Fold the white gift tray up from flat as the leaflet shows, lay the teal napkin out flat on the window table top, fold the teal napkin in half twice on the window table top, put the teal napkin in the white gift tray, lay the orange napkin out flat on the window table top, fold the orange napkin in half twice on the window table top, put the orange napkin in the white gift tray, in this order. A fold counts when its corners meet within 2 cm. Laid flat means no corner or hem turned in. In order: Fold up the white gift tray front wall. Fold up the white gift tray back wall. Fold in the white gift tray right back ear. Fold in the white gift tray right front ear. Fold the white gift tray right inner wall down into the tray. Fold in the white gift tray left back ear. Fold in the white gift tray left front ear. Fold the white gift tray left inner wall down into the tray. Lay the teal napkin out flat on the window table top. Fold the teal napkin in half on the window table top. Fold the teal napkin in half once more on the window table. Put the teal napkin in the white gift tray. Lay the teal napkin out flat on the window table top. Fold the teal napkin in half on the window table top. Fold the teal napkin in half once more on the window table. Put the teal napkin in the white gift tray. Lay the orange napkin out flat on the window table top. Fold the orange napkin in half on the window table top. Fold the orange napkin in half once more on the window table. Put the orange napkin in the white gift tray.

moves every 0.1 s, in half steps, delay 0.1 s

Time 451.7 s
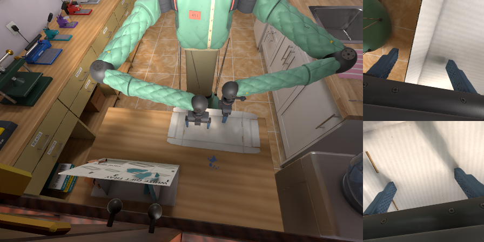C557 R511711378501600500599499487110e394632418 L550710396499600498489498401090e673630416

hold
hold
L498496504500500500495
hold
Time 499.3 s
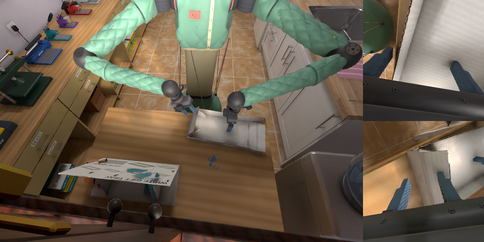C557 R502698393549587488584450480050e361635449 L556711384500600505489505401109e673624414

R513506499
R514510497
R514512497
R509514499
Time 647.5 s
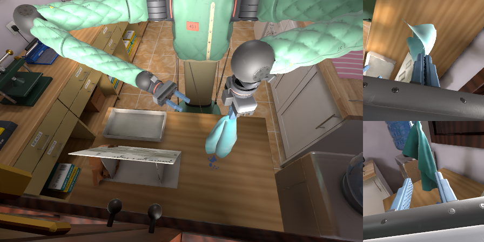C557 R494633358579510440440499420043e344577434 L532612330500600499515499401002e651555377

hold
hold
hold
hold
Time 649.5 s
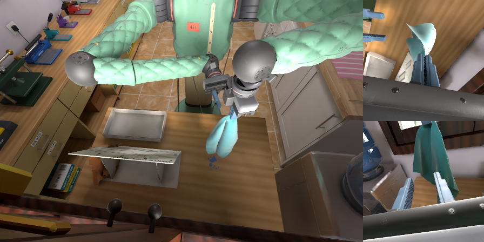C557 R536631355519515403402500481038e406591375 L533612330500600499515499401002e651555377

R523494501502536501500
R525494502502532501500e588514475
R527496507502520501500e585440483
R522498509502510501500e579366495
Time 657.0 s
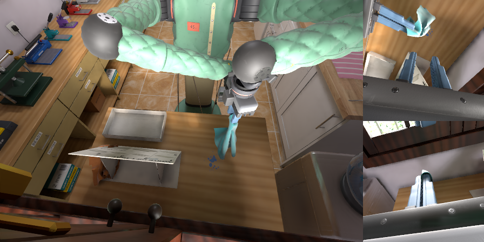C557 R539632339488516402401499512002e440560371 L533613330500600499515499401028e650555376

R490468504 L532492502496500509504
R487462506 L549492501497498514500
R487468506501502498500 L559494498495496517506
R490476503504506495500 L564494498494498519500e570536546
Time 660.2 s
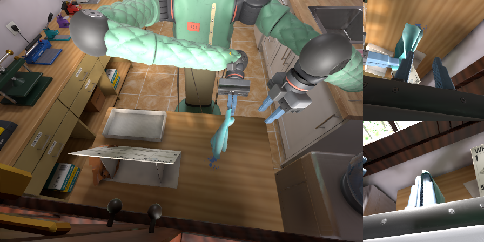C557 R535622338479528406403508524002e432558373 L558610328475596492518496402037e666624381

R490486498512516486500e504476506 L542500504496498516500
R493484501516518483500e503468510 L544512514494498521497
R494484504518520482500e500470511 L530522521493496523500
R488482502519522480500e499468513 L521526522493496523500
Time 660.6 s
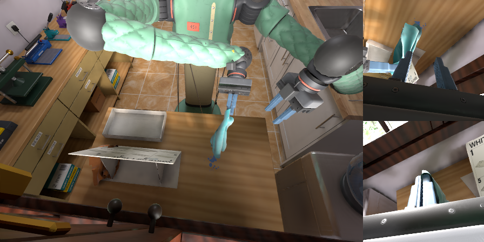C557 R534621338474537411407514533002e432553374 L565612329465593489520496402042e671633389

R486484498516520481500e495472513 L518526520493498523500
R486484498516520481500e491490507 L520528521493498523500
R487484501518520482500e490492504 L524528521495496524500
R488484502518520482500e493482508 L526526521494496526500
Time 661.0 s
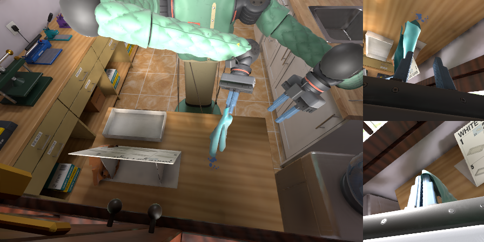C557 R532618338467552421415521549002e431547378 L570618333450585483523494403039e682640403

R490484503516520481500 L523526522494496526500
R492484503516520481500 L523528524492498525500
R489484500518518482500e483522495 L522526520493498523500e535524579
R487484499518518483500 L522526520494498521500
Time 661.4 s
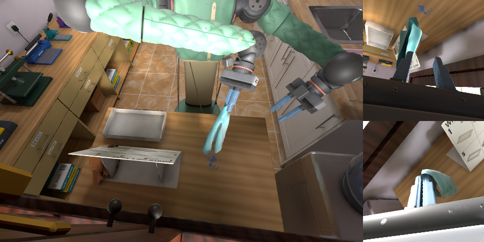C557 R530615338465567434427525564002e427545379 L576624337436573478527494404039e693644423

R489486500516518483500 L521524517494496521500
R493486501516518483500 L518524520495496524500
R493486501516518483500 L513528522495498522500
R493484501516518483500 L505532524494498521500
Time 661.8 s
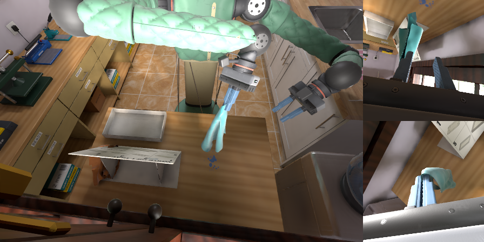C557 R528612337467578448439525576002e423548379 L580630341425561473530495405039e700646440

R493484501516520483500 L497534524493496523500
R492482503516520481500 L491536527492496525500
R491482501518520482500 L491536529492498525500
R490480503518520482500 L491536527495498524500
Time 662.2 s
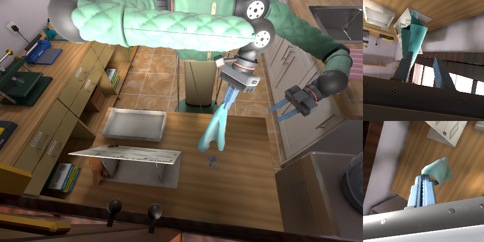C557 R527609337472588462454522586002e418552379 L581638346417546469533496406039e701655455

R492480503516520481500 L492536525495496524500
R493482501516518481500 L492536525493496523500
R495482502518518482500 L491536527493496523500
R497482503518520482500 L494536526493496523500
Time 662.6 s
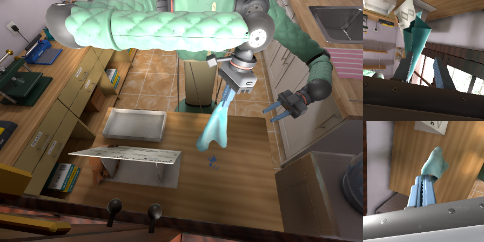C557 R526606337480595478470516594002e414557379 L580647351411529465536497407039e694672469

R497482503516520483500e493520497 L495536524493498523500
R496482500516518483500 L495534524493498523500
R496482500516518483500 L493530523493498523500
R496486500514516486500 L494524519494498519500
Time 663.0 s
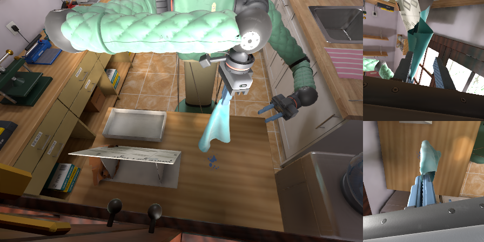C557 R526602337491599492485507599002e411561379 L579655356408511462538499408039e681691483

R496488500511512489500 L494518515497498514500
R497492503507506492500 L495512511499498508500
hold
hold
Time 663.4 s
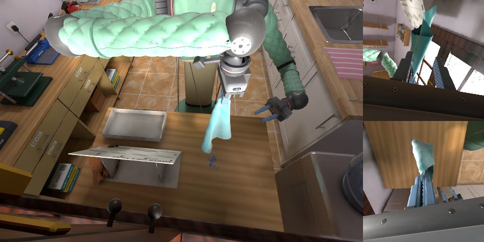C557 R525600337499600501494499600002e408564379 L578660359408500460540501408039e670701492

R499496502
hold
hold
L495496502
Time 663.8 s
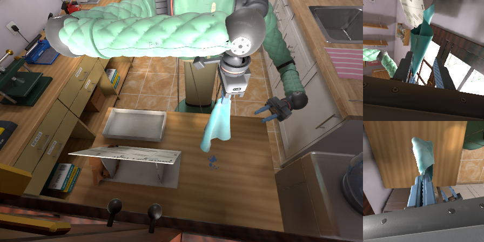C557 R525600337499600501494499600002e408564379 L578660359408500460540501408039e670701492

L492496503
hold
hold
hold
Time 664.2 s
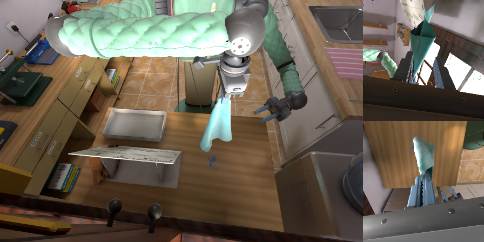C557 R525600337499600501494499600002e408564379 L577660359408500460540501408039e670701491

hold
hold
hold
L484494498500508500503
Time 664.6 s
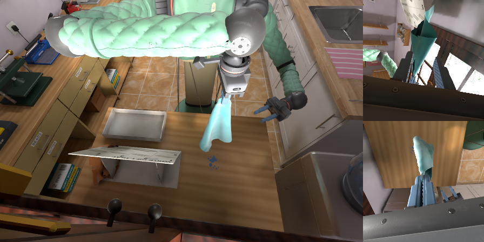C557 R525600337499600501494499600002e408564379 L578660359408500460540501408039e670701491

L467490491500518500497e497500438
L448486483500528500500
L437482481500534500492
L435480480500534500500
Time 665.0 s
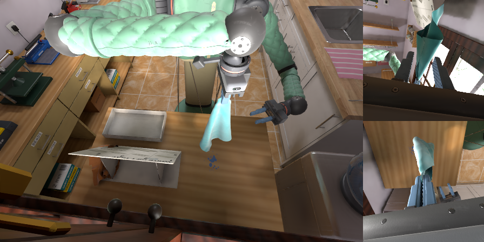C557 R525600336499600501494499600002e408564379 L569658356403499475525501403034e669701481

L437478481498536499500
L436478483498536499500e471498380
L434478482500536500497
L427482483500532500500
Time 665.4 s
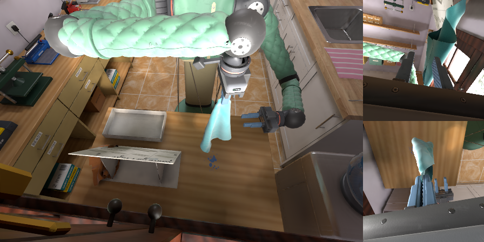C557 R525600336499600501494499600002e408564379 L556654351400499501499500400031e665702457

L422486486500528500500
L431490489501520498500
L447492492499514497500
L473496493
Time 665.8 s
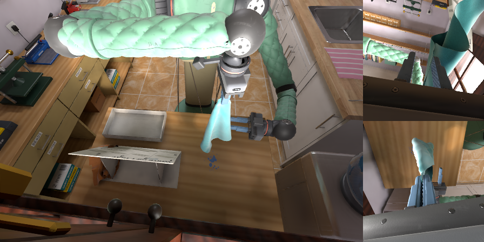C557 R525600336499600501494499600002e408563379 L541652347402500520480501402031e654702437

L490498492
L497498490
L494496487
L493498486
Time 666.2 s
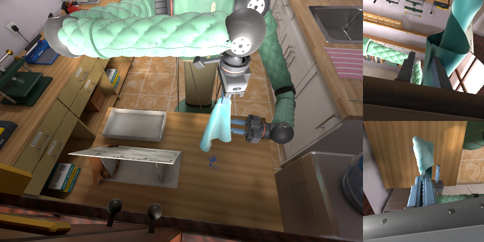C557 R525600337499600501494499600002e408563379 L539652345402500521479500402031e651702432

L494500489
L496498494
hold
hold
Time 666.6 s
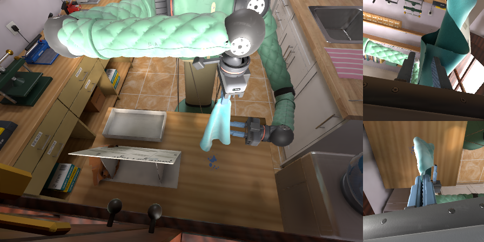C557 R525600336499600501494499600002e408563379 L538652342402500521479501402031e649702430

hold
hold
hold
hold
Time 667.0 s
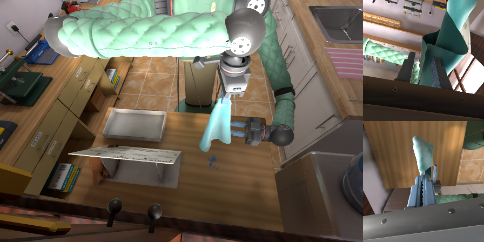C557 R525600337499600501494499600002e408563379 L538652342402500521479500402031e649702430

hold
hold
hold
hold
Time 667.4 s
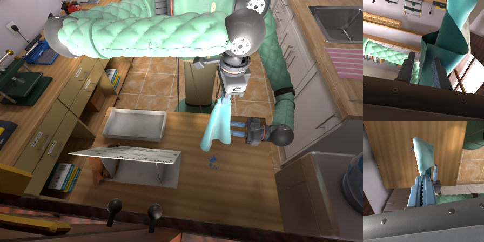C557 R525600336499600501494499600002e408563379 L538652342402500521479500402031e649702430

L485498505
L471498508
L463498511e482506486
L463498511
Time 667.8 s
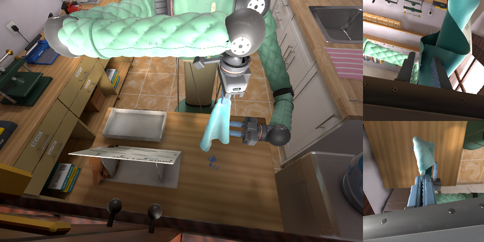C557 R525600337499600501494499600002e408563379 L534652343402500521479500402031e648703430

L463498511
L466498510
L478496506
hold
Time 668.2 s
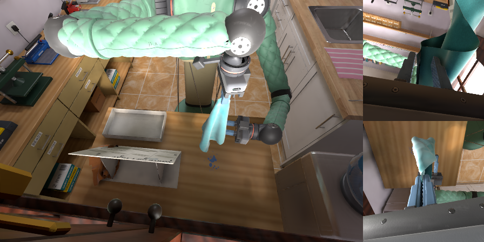C557 R525600337499600501494499600002e408563379 L527652345402500521479500402031e645704428

hold
hold
L498498504
hold
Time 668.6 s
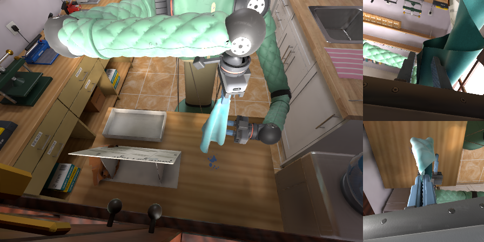C557 R525600337499600501494499600002e408563379 L527652345402500521479500402031e644704428

hold
hold
hold
hold
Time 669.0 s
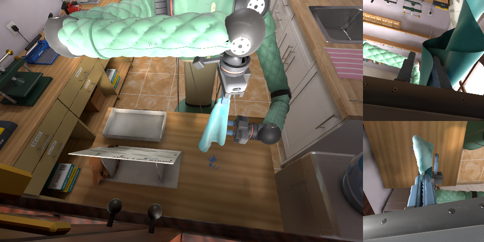C557 R525600337499600501494499600002e408563379 L527652345402500521479500402031e644704428

hold
hold
hold
hold
hold
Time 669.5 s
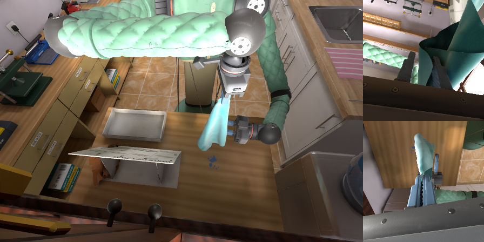C557 R525600336499600501494499600002e408563379 L527652345402500521479500402031e644704428

hold
hold
hold
hold
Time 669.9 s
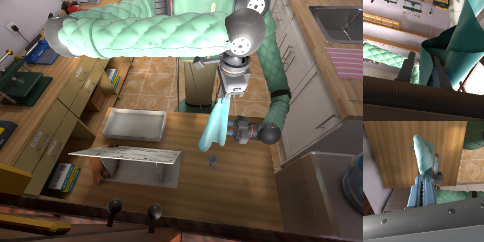C557 R525600337499600501494499600002e408563379 L527652345402500521479500402031e644704428

hold
L496496505500500500495
L493496508500500500490
L492496510
L491494511500500500496
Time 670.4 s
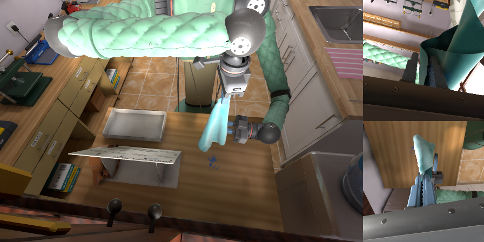C557 R525600336499600501494499600002e408563379 L526652346402500521479501402021e644705428

L491494511
L492496510
hold
hold
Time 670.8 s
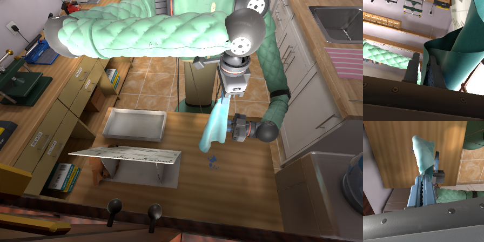C557 R525600337499600501494499600002e408563379 L524652347402500521479501402017e644705428

hold
hold
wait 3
L500496500
L502494496500500500483
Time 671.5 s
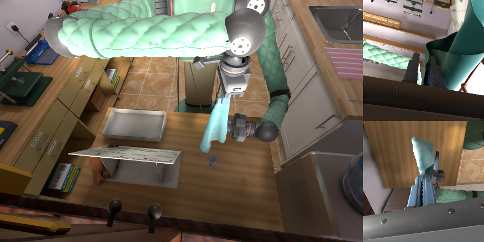C557 R525600337499600501494499600002e408563379 L525652347402500521479501402017e644705428

L502494496
hold
hold
hold
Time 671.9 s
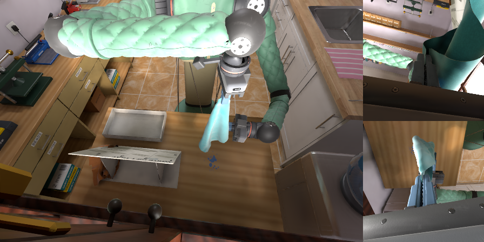C557 R525600336499600501494499600002e408563379 L525651346402500521479501402002e644705428

hold
L498498504
hold
hold
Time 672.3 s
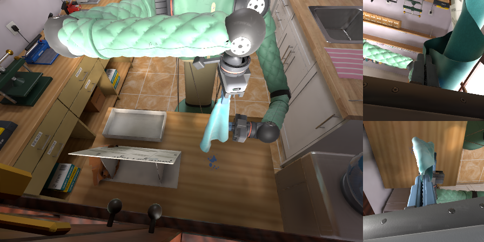C557 R525600337499600501494499600002e408563379 L525651346402500521479501402002e644705428

hold
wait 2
R497500503500508500500 L504496500499500497500
R496502500500516500500 L510496496497498492500
R494506498498524499500 L516496492496498488500
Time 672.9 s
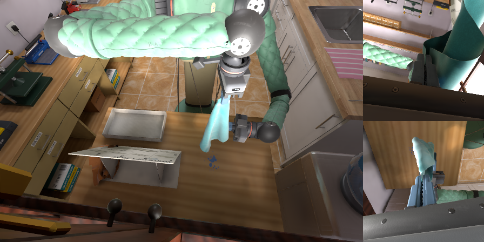C557 R525601336499600501498499600002e408563379 L526651346402501521479501402002e644704428

R495508496498528499500 L522496489497498486500
R493508497500530500500e503502499 L524496488495498485500
R491508496500532500500 L524496488495498485500e531464478
R491508496500532500500 L524496488496498483500
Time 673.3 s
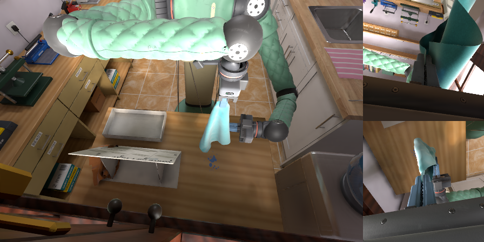C557 R524603335499600501518499598002e408563380 L531651343403512519481500402002e650699425

R493510497500532500500 L527494487496498483500
R493512495500532500500 L527496487496498483500
R493510495500532500500 L525496486496498483500
R491508496498530499500 L525496486495496485500
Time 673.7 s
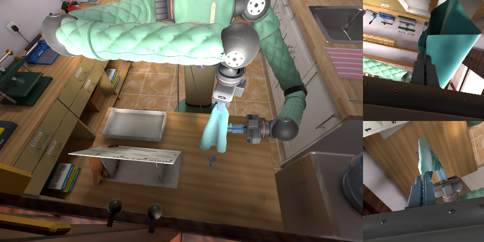C557 R523606334499600501541499591002e407563380 L537651340404524517482499402002e657691422

R491508496498530499500 L525498486495496485500
R493508497500532500500e503504497 L525496486494498483500
R493510497500532500500 L525494486494498483500
R493508497500530500500 L526496489495498485500
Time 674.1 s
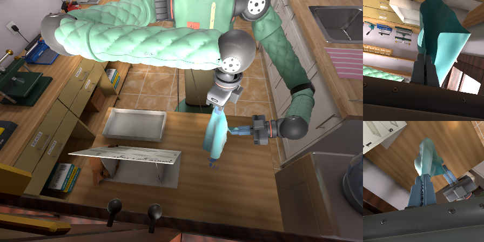C557 R522608332500600501561500579002e406563380 L542651336408536514484498401002e663684419

R493508497500530500500 L526496489495498485500
R493508495500532500500 L525496486496498483500
R493510495499532497500e505504498 L520496487496498483500
R493512495499532497500 L518498483495496485500
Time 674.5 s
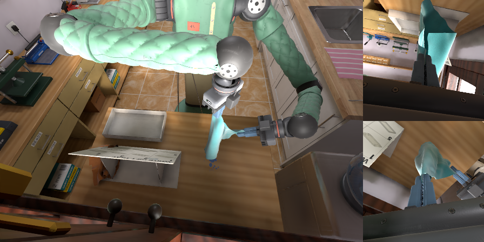C557 R521611331500600501577500563002e405563381 L548651333412546512485497401002e667678416

R494514493500530496500 L518498483495496485500
R495516491500530494500 L516496483496498483500
R496518490501530492500 L514500482496498483500
R496520488501530492500 L514500482496498483500
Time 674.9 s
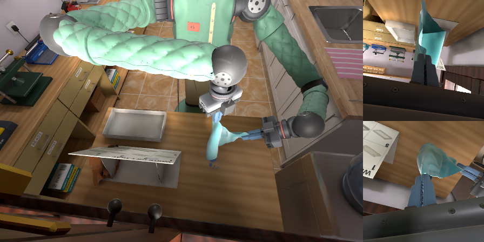C557 R520615329503600501590497544002e404563381 L552651329418556509486495401002e669673413

R494520487499530491500 L516498483495498485500
R496518488499530491500 L518498482493496484500
R496516490499528491500e497518497 L518498483495496485500
R498510495500518494500 L510496491497498490500
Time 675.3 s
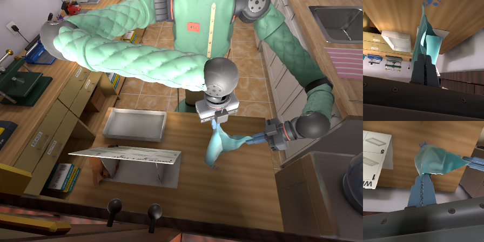C557 R520619325510600499597491523002e401567381 L556651325424565505488493401002e671668410

hold
L499498502
hold
R498498504500502500500
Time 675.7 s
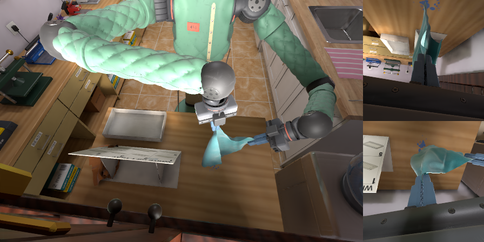C557 R520621324511599499598489518002e400568382 L557651324426567505488493401002e671666409

R497506497501510498500 L502496494498500495500
R497514490500522494500 L510496487496498488500
R496518488499528491500 L516496483495498485500
R496518488499530491500 L516496483496498483500
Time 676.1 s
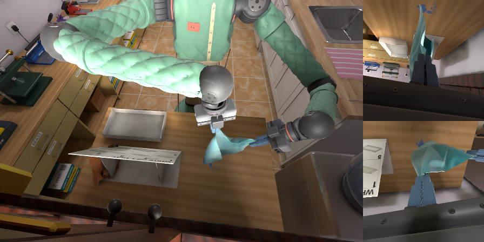C557 R520623323514599498599486508002e400569382 L558651321430571503488492401002e671664407

R496518488499532491500 L516496481496496483500
R496520488499532491500e497518497 L516496483494496483500
R496520488501530492500 L518496483493498484500
R496518488501530492500 L518496482495498485500
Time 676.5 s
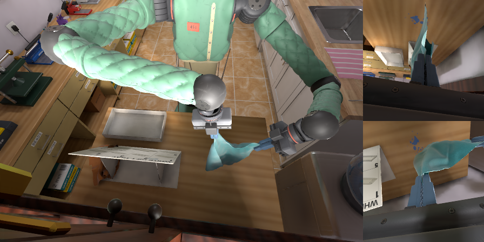C557 R520628319519598494597480485002e397572382 L562651317439579499489490401002e672660404

R494520487500530489500 L518498482495496485500
R494518487499530491500 L516498481496496483500
R494518487501528492500 L510498480496498483500
R494520487504528491500e502520494 L505496476495498485500
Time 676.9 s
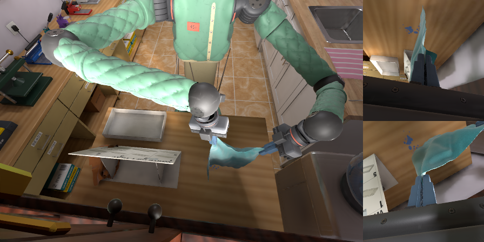C557 R519632316523597490590475464002e395575383 L566652312448586496489489401002e671656401

R495520485509526489500 L503496476495498485500
R497518486513524488500 L503494476494498483500
R497520486516524487500 L503494476494498483500
R498518484516524487500 L502492475495496485500
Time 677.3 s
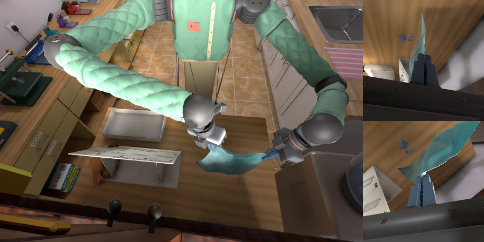C557 R519637312529595493579472446002e394579382 L567652307459591492489487401002e669652396

R498518484516522487500 L503494477495496485500
R498518484516522487500 L505494478495498485500
R498518484516524487500 L505492476496498483500
R496518483518524488500 L503494476494498483500
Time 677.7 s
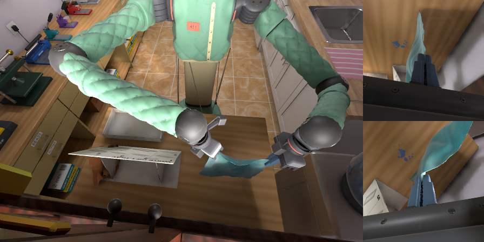C557 R519642308538593499566472430002e394586382 L568651301469595489489485402002e666649391

R496518483518522488500e512532492 L503494476493498484500
R499516482516524487500 L503494477495498485500
R500514485513522488500 L505492478495496485500
R498512484513520488500 L505492478495496485500
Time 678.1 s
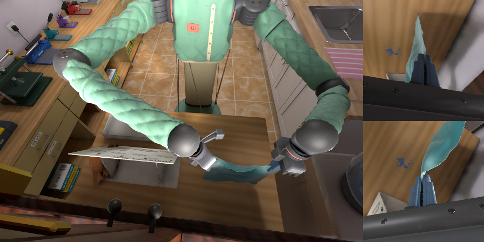C557 R518646303546589503550477416002e394591381 L569651295481597485489483402002e662646386

R498512488513516490500 L502492484496498488500
R497508492509514493500 L498494488497500492500
R499504497506508496500
hold
